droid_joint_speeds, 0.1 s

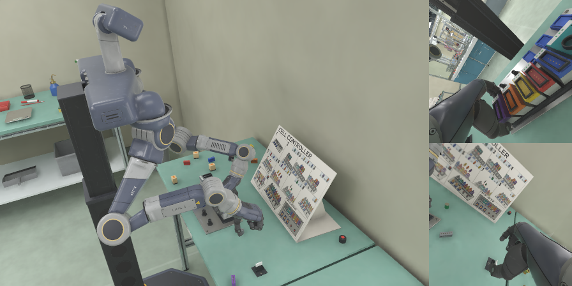R joints -35 -41 57 123 38 -60 -7, 312 -351 140, 0 0 -100, 100 -8 0, 37, tips 15 12 124, 16 83 125, 6 44 75, -10 40 66, -22 39 59. L joints -26 38 -28 50 53 -100 -137, 328 -119 57, 0 -26 -96, 100 0 0, 58, tips 13 -10 124, 23 -83 125, 5 -83 125, -10 -43 56, -22 -42 51. Torso joints 680. Base. Camera -68 -1170 986, 29 82 -49, 92 -38 -9

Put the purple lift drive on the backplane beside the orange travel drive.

[0.70, 0.41, -1.65, 0.17, -2.08, -0.16, 1.84, 0.62, 0.000, -0.033, 0.001, -0.010, 0.021, 0.001, 0.000, 0.000, 0.000, 0.000, 0.000, 0.000, 0.000, 0.000, 0.000, 0.08, 0.00, 0.02, 0.36, 0.02, -0.28, 0.22, 0.21, 0.008, -0.011, 0.001, 0.000, 0.017, 0.001, 0.010, 0.018, -0.009, 0.000, 0.010, 0.010, -0.010, -0.010, 0.010, -0.003, 0.000, 0.000, 0.00]
